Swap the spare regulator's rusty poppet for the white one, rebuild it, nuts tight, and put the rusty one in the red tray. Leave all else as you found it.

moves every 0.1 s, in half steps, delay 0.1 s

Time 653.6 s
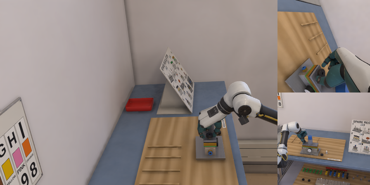C523 R551665521496593537401500488015t515525625i515566625m506544574r490540566l479539559e647652497

R534498472t500502499
R515498444
R492498443t500494500i500502500
R487498480
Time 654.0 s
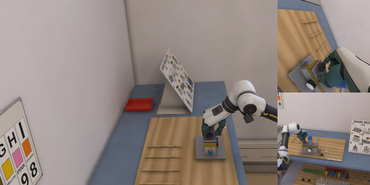C523 R554666514496593537401500488016t515526624i515570625m506544574r490540566l479539559e649654489

R491498522i500502500
R497498532
Rt500499500
hold
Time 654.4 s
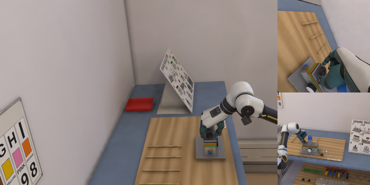C523 R552666518496593537401500488021t515522624i515572625m506544574r490540566l479539559e648653493

hold
hold
hold
hold
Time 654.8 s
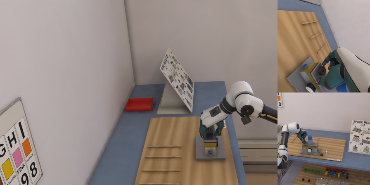C523 R552666517496593537401500488021t515522624i515572625m506544574r490540566l479539559e648653493

R503498500
hold
hold
hold
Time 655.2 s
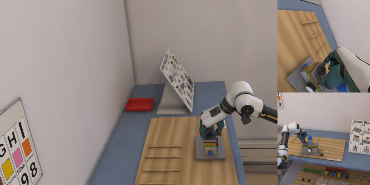C523 R552666518496593537401500488021t515522624i515572625m506544574r490540566l479539559e648653493

Rt501505500i500495500
R500494497
R500492497t500505500i500495500
Rt500504500i500494500
Rt500504500
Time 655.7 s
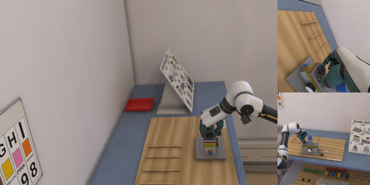C523 R552665518496593537401500488013t515527624i515567626m506544574r490540566l479539559e648653493

Rt500501500i500498500
R500494497t500507498i501493497m500500499r500500499l500500499
R500490497t501513496i502486495m500500497r500500497l501500497
R502488499t501517495i502483494
